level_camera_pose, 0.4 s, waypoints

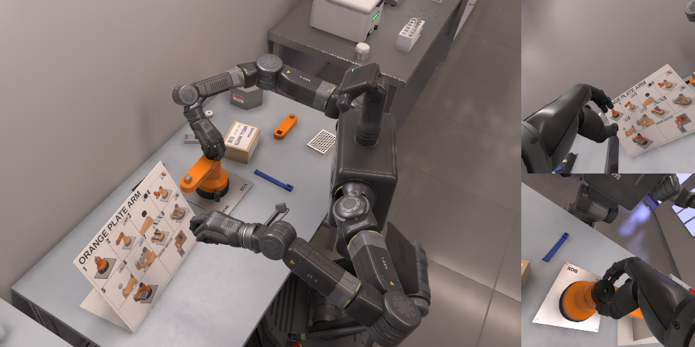R -83 1236 1256, 0 100 0, 76 0 -65, 44, tips 15 14 125, 24 73 126, 6 73 125, -10 40 66, -21 39 60. L -70 1052 775, -49 85 21, 78 53 -33, 30, tips 15 -24 124, 24 -69 126, 6 -69 125, -10 -40 66, -22 -40 59. Base. Camera 1423, 5 73 69, 100 -7 0
R479809564500600500576500435044t500500500i500500500m500500500r500500500l500500500 L483763444451585521578553467030t500500500i500500500m500500500r500500500l500500500 B500500500

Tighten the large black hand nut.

R479809565500600500495500400026t502526495i498487497m500489497r500500496l501500497 Lt500500501i501500500
